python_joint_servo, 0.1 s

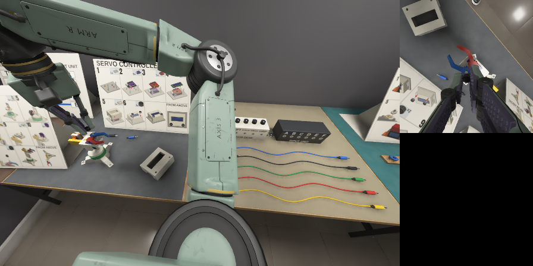R joints 3 117 -65 101 -59 105 -117, 466 353 217, 1 2 -100, -71 70 1, 10. Torso joints 571. Base. Camera 234 8 478, 66 7 -75, 10 -99 0
arm.servo_j([0.053, 2.038, -1.143, 1.759, -1.026, 1.838, -2.046])
arm.gripper.move(0.010)
torso.move(0.571)
base.move(0.000, 0.000, 0.000)

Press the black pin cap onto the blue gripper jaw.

arm.servo_j([0.051, 2.035, -1.153, 1.761, -1.024, 1.840, -2.043])
arm.gripper.move(0.000)
